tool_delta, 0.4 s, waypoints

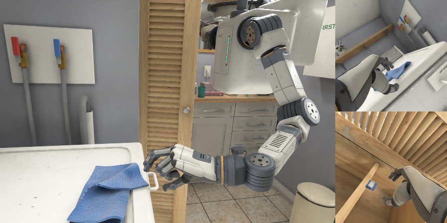R -143 86 1127, -98 12 -16, 16 1 -99, 59, tips 15 10 124, 24 84 126, 6 83 125, -10 40 66, -22 39 59. L -10 280 434, -71 68 16, 67 73 -15, 50, tips 15 -15 125, 23 -79 126, 6 -80 125, -10 -40 66, -21 -39 60. Camera 1256, 1 26 96, 100 -4 0

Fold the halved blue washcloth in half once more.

R500500500500500500501t500499500i500500500m500500500r500500500l500500500 L501516513501501501501t500501500i500500500m500499500r500500499l500500500
